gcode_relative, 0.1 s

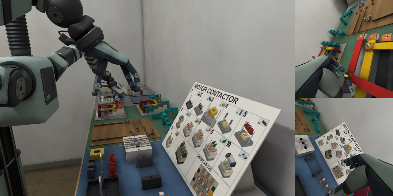R 368 -294 304, -1 0 -100, 95 30 -1, 81, tips 13 -10 103, 18 89 104, 3 90 105, -11 90 102. L 388 534 60, -4 1 -100, -88 47 4, 14, tips 14 -21 91, 14 -58 91, 6 -37 61, -8 -34 54. Base. Camera 367 -780 394, 16 96 -23, 98 -17 -4

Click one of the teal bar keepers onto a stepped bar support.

T2 G91 G1 X0.0 Y0.2 Z7.1
